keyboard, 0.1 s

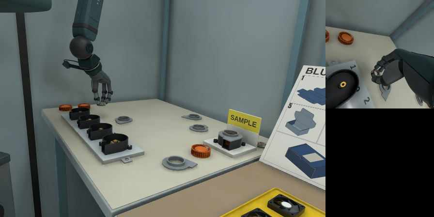R -237 213 920, 1 100 0, 44 0 90, 22, tips 14 27 125, 25 63 126, 6 65 125. Base. Camera 286, 1 24 97, 100 -5 0

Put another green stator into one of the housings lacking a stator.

> a19 f1 s9 q2 x14
